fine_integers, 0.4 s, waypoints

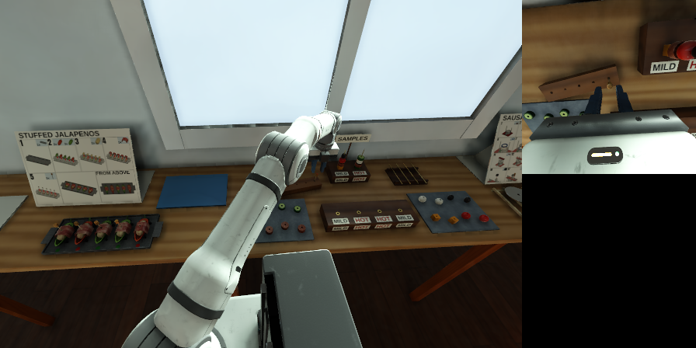R -386 -584 923, 0 0 -100, -100 3 0, 26. Base. Head -96 45. Camera -85 69 1573, -7 -70 -71, -99 10 0
-38646,-58449,92304,21826,-22556,8,2561,0,0,0,-16733,7836

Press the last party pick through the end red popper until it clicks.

-38734,-58586,88797,21819,-22539,-14,2561,-19,-3,0,-16725,7836
